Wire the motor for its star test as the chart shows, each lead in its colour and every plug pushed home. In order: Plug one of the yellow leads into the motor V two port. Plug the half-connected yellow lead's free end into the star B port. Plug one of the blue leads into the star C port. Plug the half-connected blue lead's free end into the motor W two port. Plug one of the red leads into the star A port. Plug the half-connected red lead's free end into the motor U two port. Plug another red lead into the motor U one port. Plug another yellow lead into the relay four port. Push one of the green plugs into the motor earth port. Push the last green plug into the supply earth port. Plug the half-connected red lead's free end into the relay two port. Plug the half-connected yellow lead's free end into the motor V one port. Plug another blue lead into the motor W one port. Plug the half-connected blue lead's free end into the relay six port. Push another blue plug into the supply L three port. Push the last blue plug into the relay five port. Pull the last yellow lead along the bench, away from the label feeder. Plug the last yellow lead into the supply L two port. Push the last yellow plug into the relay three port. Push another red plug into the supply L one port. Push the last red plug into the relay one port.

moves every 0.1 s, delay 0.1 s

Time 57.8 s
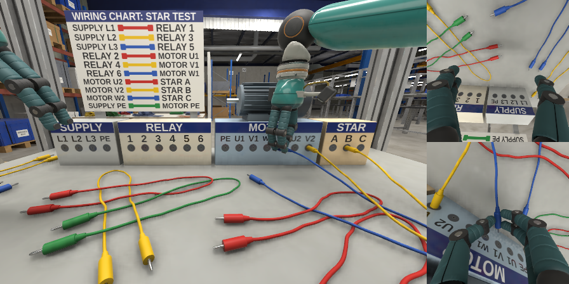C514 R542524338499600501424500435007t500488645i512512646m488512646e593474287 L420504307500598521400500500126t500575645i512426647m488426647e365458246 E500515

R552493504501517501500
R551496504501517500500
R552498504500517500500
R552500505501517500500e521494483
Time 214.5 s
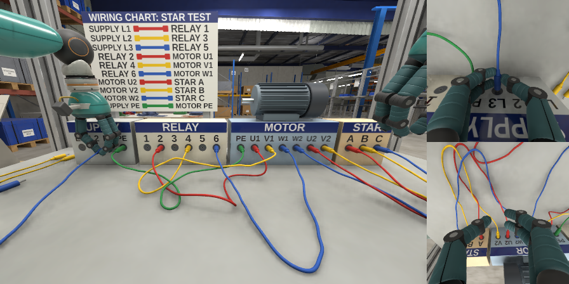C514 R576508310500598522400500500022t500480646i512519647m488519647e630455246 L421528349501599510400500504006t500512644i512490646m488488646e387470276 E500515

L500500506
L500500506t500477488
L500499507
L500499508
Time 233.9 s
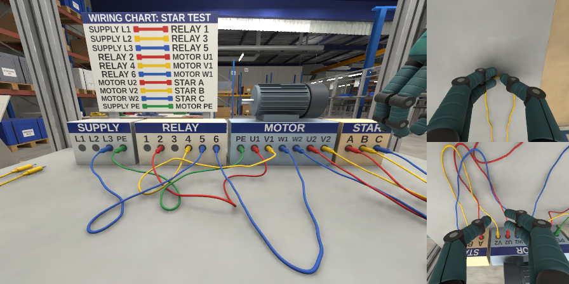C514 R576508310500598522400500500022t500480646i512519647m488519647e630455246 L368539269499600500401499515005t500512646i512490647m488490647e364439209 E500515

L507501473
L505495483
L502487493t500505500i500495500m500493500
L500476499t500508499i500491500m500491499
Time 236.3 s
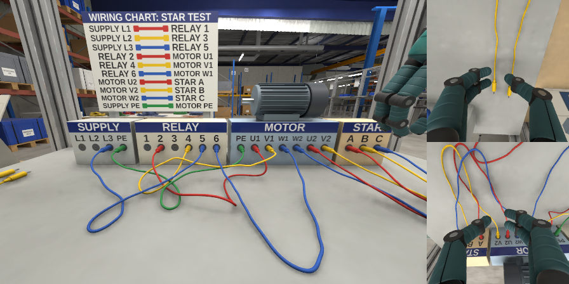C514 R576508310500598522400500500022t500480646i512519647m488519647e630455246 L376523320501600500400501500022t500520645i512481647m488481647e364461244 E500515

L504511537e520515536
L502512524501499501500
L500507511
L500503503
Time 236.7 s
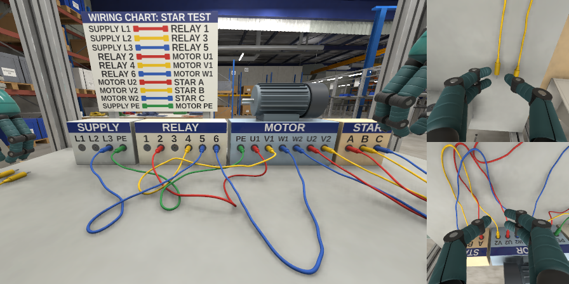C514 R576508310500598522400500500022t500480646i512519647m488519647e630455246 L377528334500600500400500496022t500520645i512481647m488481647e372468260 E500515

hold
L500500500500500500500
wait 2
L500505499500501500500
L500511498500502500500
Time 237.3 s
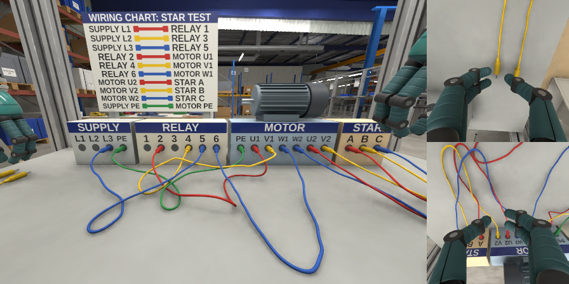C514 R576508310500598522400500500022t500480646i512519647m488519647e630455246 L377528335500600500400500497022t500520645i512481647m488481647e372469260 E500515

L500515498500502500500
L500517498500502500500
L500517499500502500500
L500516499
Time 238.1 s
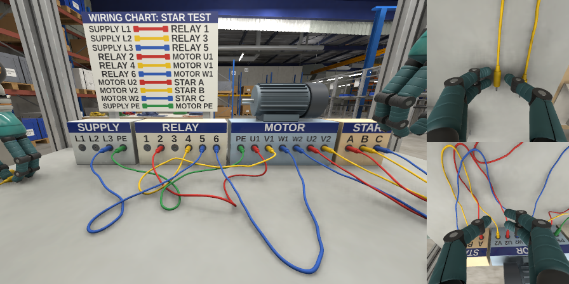C514 R576508310500598522400500500022t500480646i512519647m488519647e630455246 L377539334500600500400500500022t500520645i512481647m488481647e372473260 E500515

hold
Lt500495500i500505500m500505500
hold
Li500505500m500505500
Lt500495500i500505500m500505500
Lt500495500i500505500m500505500
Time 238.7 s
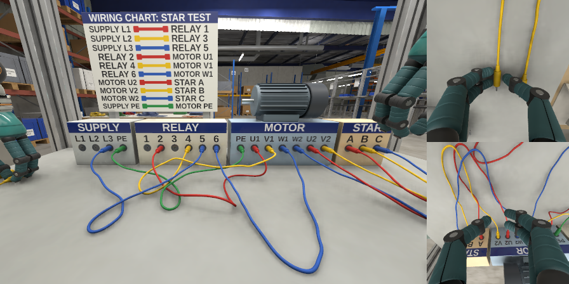C514 R576508310500598522400500500022t500480646i512519647m488519647e630455246 L377539334500600500400500500014t500516645i512485647m488485647e372473260 E500515

Li500505500m500505500
Lt500499499i500501499m500501499
Lt500495497i500504498m500504498
Lt500490496i500507497m500507497
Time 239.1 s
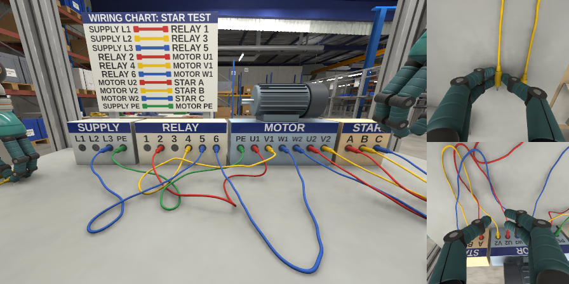C514 R576508310500598522400500500022t500480646i512519647m488519647e630455246 L377539334500600500400500500009t500514646i512488647m488488647e372473260 E500515

Lt500489496i500508497m500508497
hold
L500498499
L500492499i500508497
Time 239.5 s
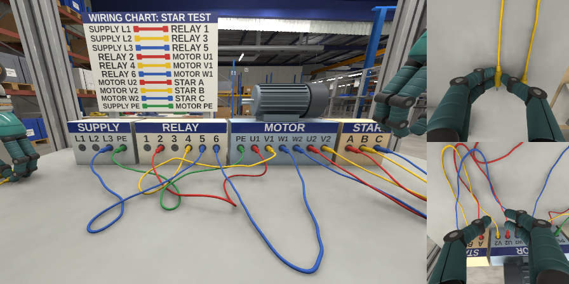C514 R576508310500598522400500500022t500480646i512519647m488519647e630455246 L377539334500600500400500500008t500513645i512488646m488488646e372473260 E500515

L499481500
L500471501
L505467503
L511470504
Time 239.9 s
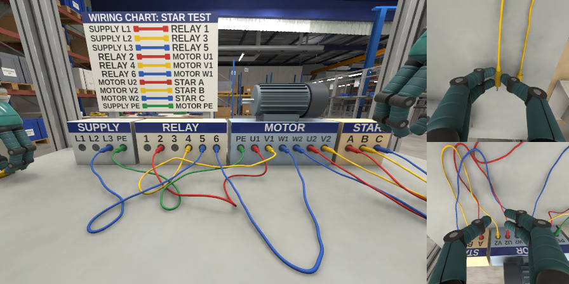C514 R576508310500598522400500500022t500480646i512519647m488519647e630455246 L377532334500600500400500500007t500513645i512488646m488488646e372470260 E500515

L522474508501500500500
L535480513502501500500
L544487515502501500500e514496519
L548495516502500500500e516498520
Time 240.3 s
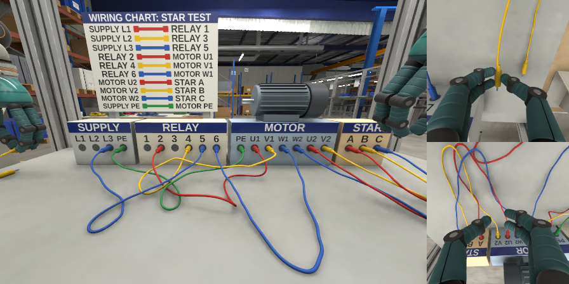C514 R576508310500598522400500500022t500480646i512519647m488519647e630455246 L386521337500600502400500501007t500513645i512488646m488488646e374467263 E500515

L546504516502500500500
L545513516
L535518512501500500500
L520520506501500500500
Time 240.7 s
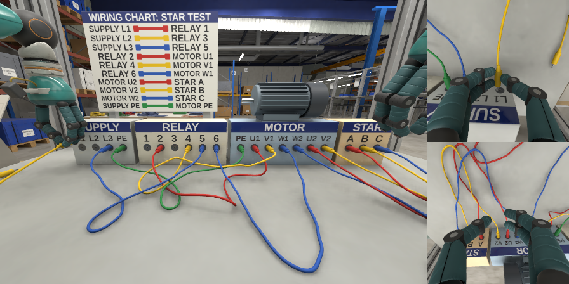C514 R576508310500598522400500500022t500480646i512519647m488519647e630455246 L406522344500600504400500501007t500513645i512488646m488488646e382468272 E500515

L508516502
hold
hold
hold
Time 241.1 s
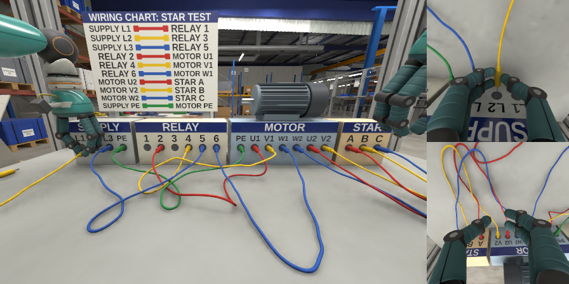C514 R576508310500598522400500500022t500480646i512519647m488519647e630455246 L411528346500600505400500501007t500513645i512488646m488488646e384471274 E500515

hold
L500500501t500487494i500510496m500510496
L500500504i500511496m500511496
L501499505500499500500t500486494
L501499505
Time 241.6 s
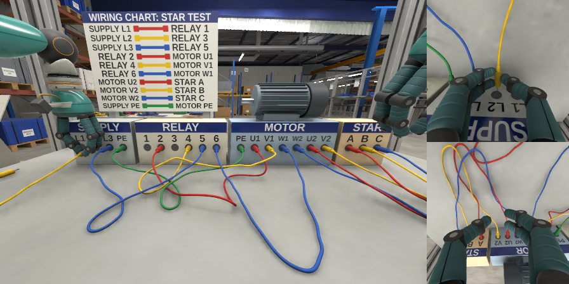C514 R576508310500598522400500500022t500480646i512519647m488519647e630455246 L411528346500600505400500501007t500512645i512488646m488488646e385472274 E500515

L501500505
L501500504
L500500505
L500500506
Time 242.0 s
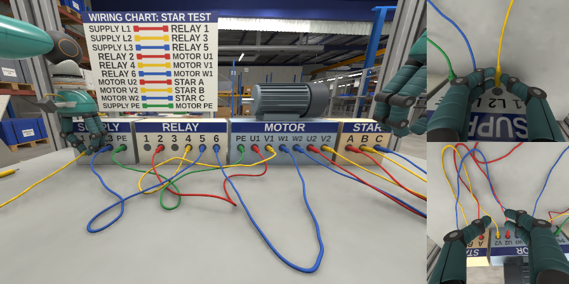C514 R576508310500598522400500500022t500480646i512519647m488519647e630455246 L412528348500600505400500500007t500512645i512488647m488488646e386472276 E500515

L500500506
L500500506
hold
hold
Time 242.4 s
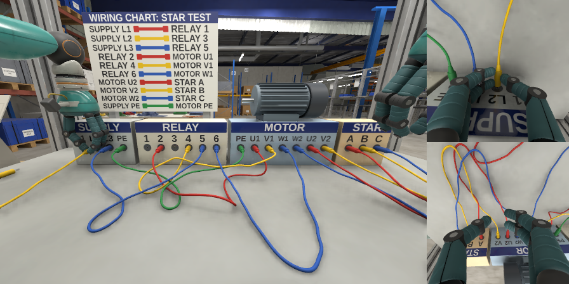C514 R576508310500598522400500500022t500480646i512519647m488519647e630455247 L411527350500600505400500500007t500512645i512488647m488488646e388472277 E500515

L500501501
Lt500487494i500512495
L500501501
hold
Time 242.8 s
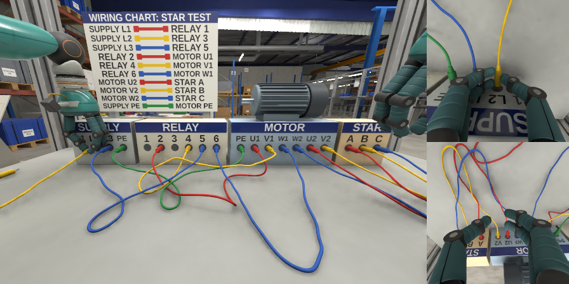C514 R576508310500598522400500500022t500480646i512519647m488519647e630455247 L411527350500600505400500500007t500512645i512488647m488488646e388472277 E500515

hold
hold
L500500500
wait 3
L500500500
hold
hold
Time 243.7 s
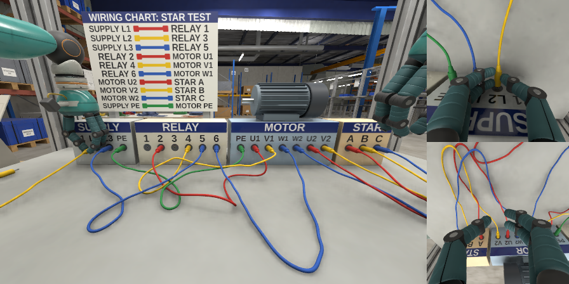C514 R576508310500598522400500500022t500480646i512519647m488519647e630455246 L411527350500600505400500500007t500512645i512488647m488488646e388472277 E500515

hold
Lt500489495i500510496m500510496
L500501500t500495498i500504498m500504498
Lt500501500i500499500m500499500
Lt500502500i500498500m500498500
Lt500503500i500497500m500497500
hold
L500501500
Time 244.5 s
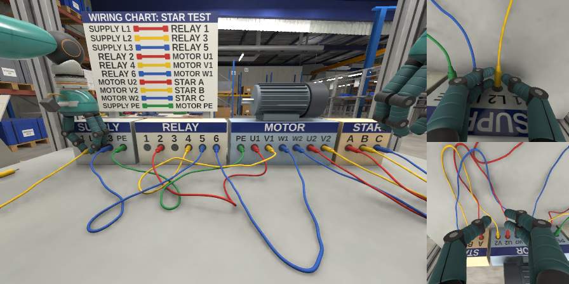C514 R576508310500598522400500500022t500480646i512519647m488519647e630455246 L411527350500600505400500500012t500515645i512486647m488486646e388472277 E500515

L499502498504502500500i500499500
L498504494509504500500
L498503494508503500500
Lt500501500
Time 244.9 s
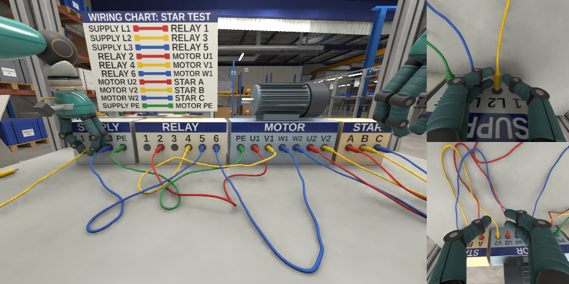C514 R576508310500598522400500500022t500480646i512519647m488519647e630455246 L411529348500599513400500504014t500516645i512485647m488485647e384472273 E500515

hold
hold
hold
hold
L501500500
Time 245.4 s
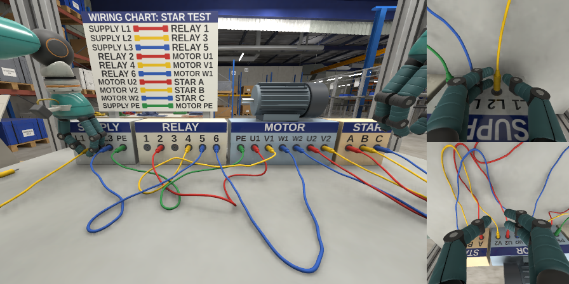C514 R576508310500598522400500500022t500480646i512519647m488519647e630455246 L411529348500599514400500504015t500517645i512485647m488485646e382472272 E500515

hold
hold
Lt500498500i500503500m500502500
L500500500500501499500t500496500i500505500m500505500
L500500500500502499500i500505500
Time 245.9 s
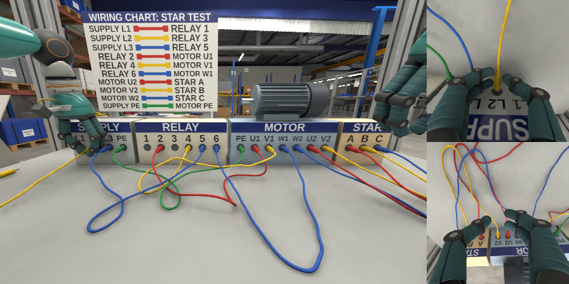C514 R576508310500598522400500500022t500480646i512519647m488519647e630455246 L411529348500599514400500504014t500516645i512486647m488486646e382472272 E500515

Lt500496500i500505500m500505500
Lt500501500i500505500m500499500
L499499500499500500500t500497499i500503499m500503499
L500498501497499500500t500487494i500509495m500511495
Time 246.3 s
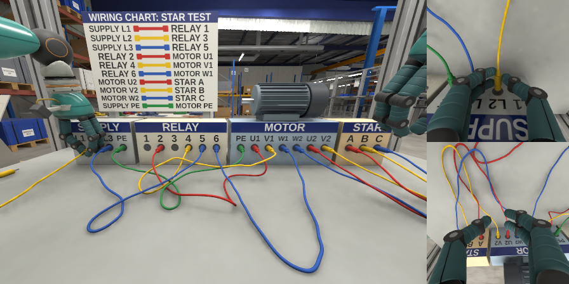C514 R576508310500598522400500500022t500480646i512519647m488519647e630455246 L411528348501599514400501506010t500515646i512490647m488487647e382472272 E500515

L501499503497499501500t500478489i500515492m500518492
L501500504t500478488i500516492m500518491
L500499506t500477488i500517492m500519491
L500499507t500477487i500518491m500520490
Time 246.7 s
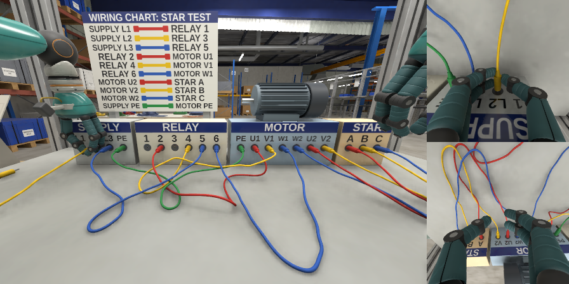C514 R576508310500598522400500500022t500480646i512519647m488519647e630455247 L411528349501599510400500505005t500512644i512491646m488489646e384472274 E500515

L500499508t500477488
L500499509
L500499509
hold
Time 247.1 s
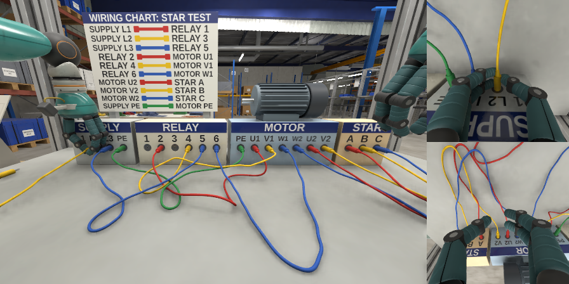C514 R576508310500598522400500500022t500480646i512519647m488519647e630455247 L411528351500600510400500505005t500511644i512491646m488489646e386473275 E500515

hold
L500498502
L500498498t500483491i500514493m500516493
L500499498t500494498i500505498m500506498
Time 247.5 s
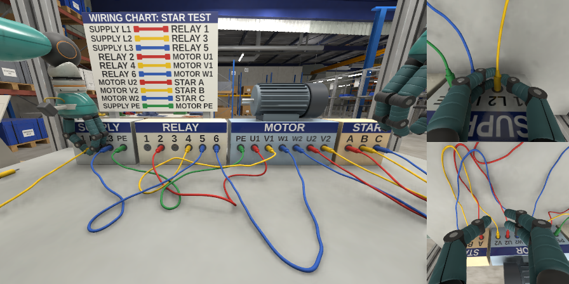C514 R576508310500598522400500500022t500480646i512519647m488519647e630455246 L411528350500599510400500505005t500512644i512491646m488489646e386473275 E500515

Lt500501500i500499500m500499500
Lt500502500i500498500m500498500
Lt500503500i500497500m500497500
Lt500503500i500497500m500497500
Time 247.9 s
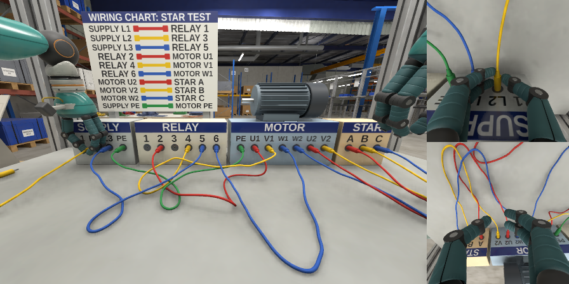C514 R576508310500598522400500500022t500480646i512519647m488519647e630455246 L411528350500599511400500505010t500514645i512489646m488486647e385473274 E500515

Li500497500
Li500496500m500497500
Lt500501500i500496500
Lt500502500
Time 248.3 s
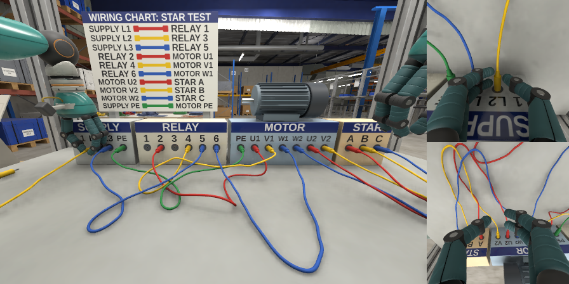C514 R576508310500598522400500500022t500480646i512519647m488519647e630455246 L411528350501599511400500505015t500517645i512485646m488483647e385472274 E500515

L500498500t500502501
L500489499
L497480497t500502500i500498500m500498500
L480479494498499500500
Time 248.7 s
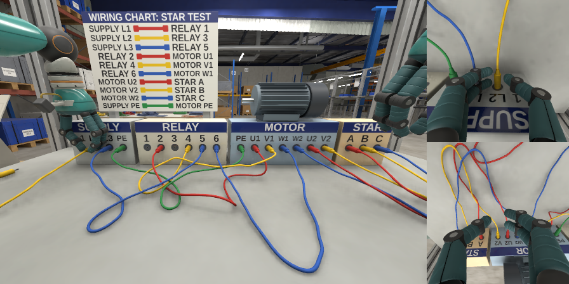C514 R576508310500598522400500500022t500480646i512519647m488519647e630455246 L411525349501599511400500505019t500519646i512483646m488482647e384472274 E500515

L462484491497498500500t500501500
L452493490497498499500
L448501490497498500500
L447506489497498500500e488497487
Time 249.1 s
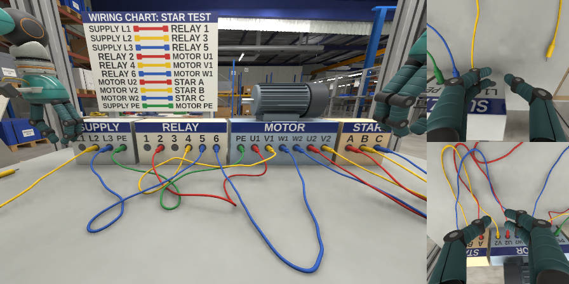C514 R576508310500598522400500500022t500480646i512519647m488519647e630455246 L395520346501600507400501502022t500520645i512481646m488481647e380468270 E500515

L448508489497498500500e491497489
L449510489497498500500
L451513490497498501500
L463515492498499501500
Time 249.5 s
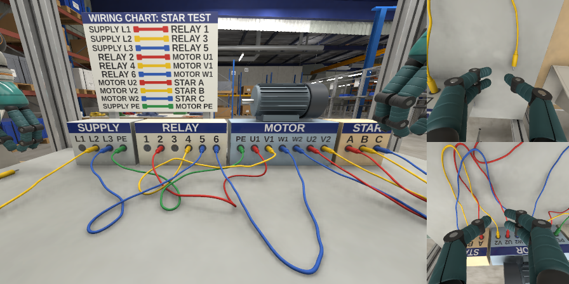C514 R576508310500598522400500500022t500480646i512519647m488519647e630455246 L373524341501600503400501499022t500520645i512481646m488481647e376468265 E500515

L477513495499499500500
L488507498
hold
L500500500
